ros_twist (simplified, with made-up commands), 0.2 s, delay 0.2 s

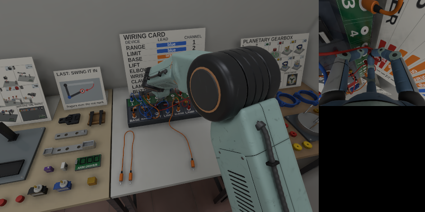R 659 50 75, 57 -32 -76, 65 -38 66, 8, tips 0 -20 147, 9 2 142, -8 2 142. Base. Camera 63 195 598, 68 -13 -72, -19 -98 0

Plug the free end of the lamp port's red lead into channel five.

twist: {linear: {x: 0.000, y: 0.000, z: 0.000}, angular: {x: 0.00, y: 0.00, z: 0.00}}
gripper: {position: 0.000}
thumb: {thumb_x: 0.000, thumb_y: 0.011, thumb_z: 0.000}
index: {index_x: 0.000, index_y: 0.000, index_z: 0.000}
middle: {middle_x: 0.000, middle_y: 0.000, middle_z: 0.000}
cmd_vel: {linear: {x: 0.000, y: 0.000}, angular: {z: 0.00}}
